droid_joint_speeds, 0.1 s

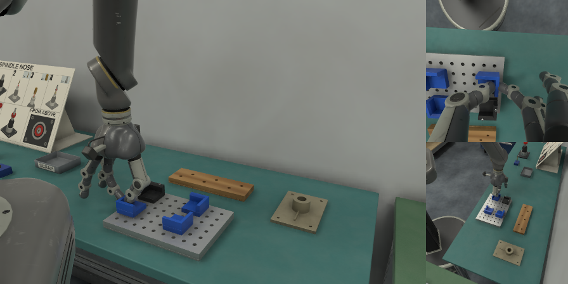R joints 42 43 28 115 -47 36 -46, 516 -151 57, 0 0 -100, 66 76 0, 3, tips 0 -15 175, 30 95 176, 0 11 178, -30 95 176. Torso joints 828. Base. Camera -211 -174 453, 91 -23 -35, -25 -97 1

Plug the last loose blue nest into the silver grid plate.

[-0.03, 0.04, -0.03, -0.02, -0.02, -0.02, 0.03, 1.00, 0.000, 0.000, 0.000, 0.000, 0.000, 0.000, 0.000, 0.000, 0.000, 0.000, 0.000, 0.000, 0.000, 0.000, 0.000, 0.00]
